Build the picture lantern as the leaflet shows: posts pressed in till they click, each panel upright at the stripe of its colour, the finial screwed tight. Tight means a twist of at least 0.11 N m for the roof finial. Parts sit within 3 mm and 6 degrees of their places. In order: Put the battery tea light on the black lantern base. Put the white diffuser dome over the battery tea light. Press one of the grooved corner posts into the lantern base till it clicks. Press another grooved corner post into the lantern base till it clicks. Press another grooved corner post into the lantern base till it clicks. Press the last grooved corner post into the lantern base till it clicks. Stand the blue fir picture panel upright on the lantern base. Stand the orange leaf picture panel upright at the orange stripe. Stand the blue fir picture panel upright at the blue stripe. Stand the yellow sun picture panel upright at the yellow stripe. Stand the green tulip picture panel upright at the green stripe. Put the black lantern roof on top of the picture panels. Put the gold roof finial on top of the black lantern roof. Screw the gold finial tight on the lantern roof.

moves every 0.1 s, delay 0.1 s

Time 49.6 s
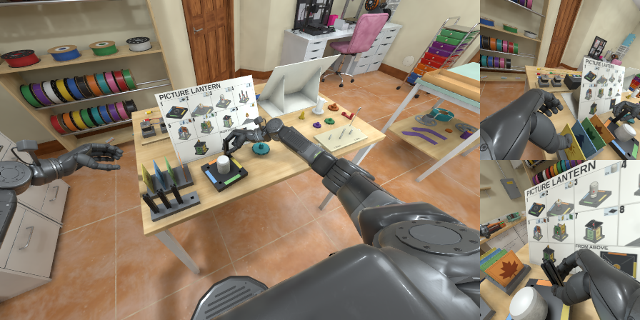C548 R487634385433560456445499584011t515532624i524558626m507559625r490543556l478542550e573599319 L399609349579557524529500404050t515486624i521421626m504421625r488420622l472418609e383599239 E477548

R500499499
R500497499
hold
R500497499
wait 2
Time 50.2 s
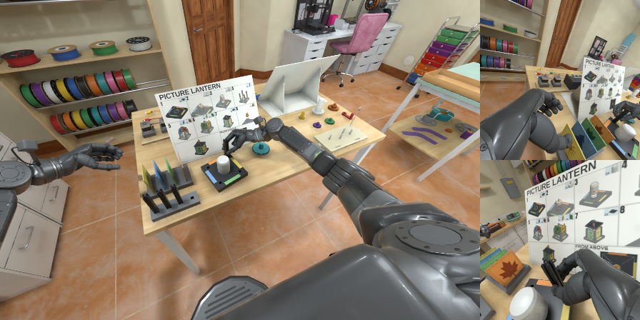C548 R487634384433560456445500584011t514532624i523558626m507559625r490543556l478542550e573598319 L399609349579557524529500404050t515486624i521421626m504421625r488420622l472418609e383599239 E477548

R501498499t502510497i500495498m499496498
R501499500t501503499i500498499m500499499
Rt500499500i500501500m500501500
Rt500499500i499501500
Rt500499500i499502500m500502500
Rt500498500i500503500m500503500
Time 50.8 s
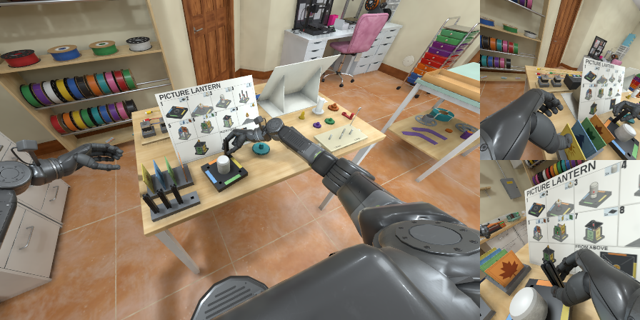C548 R487634385433560456445500584015t515530624i523560626m506560625r490543556l478542550e573598319 L399609349579557524529500404050t515486624i521421626m504421625r488420622l472418609e383599239 E477548

Rt500495500i500507500m500506500r500499501l500499501
Rt500492500i500510500m500509500r500499502l501497503
Rt500495500r500498506l500499504
Rr500499504l500499503
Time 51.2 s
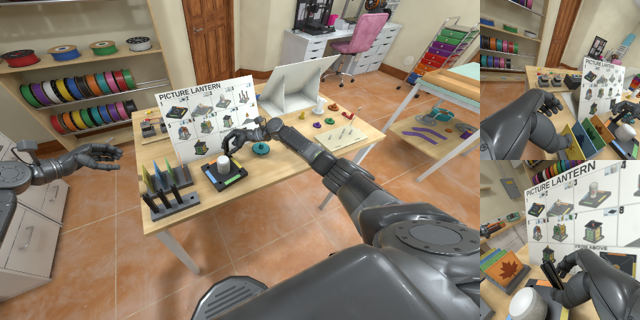C548 R487634385433560456445500584031t514523625i523569626m507569625r490542559l478540553e573598319 L399609349579557524529500404050t515486624i521421626m504421625r488420622l472418609e383599239 E477548

Rr500499507l500499505
R504496501l501499504 L502497495
R510490505r500499503l501500504 L505493488
R516482510t501499500i500501500m500502500r500500501 L509488477
